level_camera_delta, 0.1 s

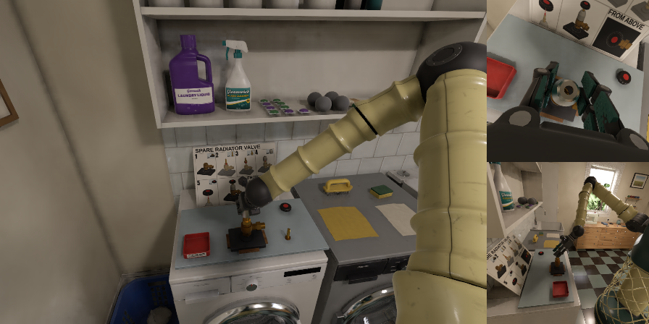R 10 575 688, -16 76 63, 97 0 25, 41. Camera 760, 0 49 87, 100 0 0

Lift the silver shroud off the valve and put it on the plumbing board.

R499467499500500500491
